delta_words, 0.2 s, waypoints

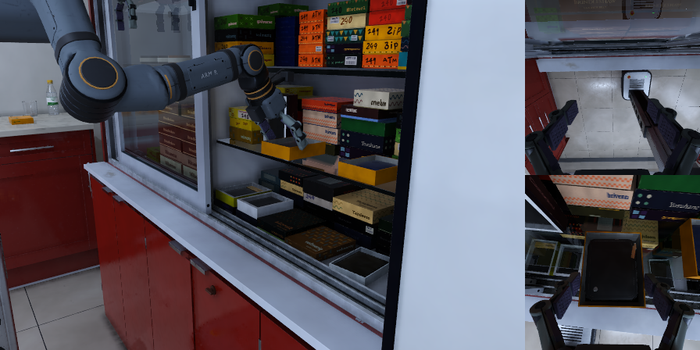R 59 192 1002, 43 82 38, 65 1 -76, 98. L -445 -93 1465, 0 100 0, 59 0 -81, 106. Camera 459, 0 26 96, 100 0 0

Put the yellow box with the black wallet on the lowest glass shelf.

R right 46 down 9 away 15 cw 3 tipright 1 close 3 L right 0 tipaway 0
